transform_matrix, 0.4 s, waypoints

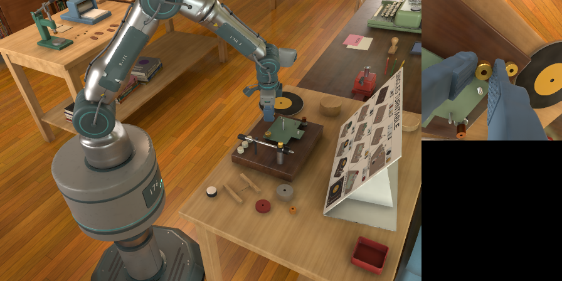R 527 288 84, 0 24 -97, -5 97 24, 18. Base. Camera 663 -803 876, -25 73 -63, 97 24 -10
matrix: -0.999 -0.053 -0.004 0.527 -0.053 0.970 0.236 0.288 -0.008 0.236 -0.972 0.084; gripper: 0.018
base: 0.000 0.000 0.000

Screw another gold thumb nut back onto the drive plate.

matrix: -0.595 -0.780 -0.191 0.554 -0.804 0.578 0.144 0.268 -0.002 0.239 -0.971 0.113; gripper: 0.013
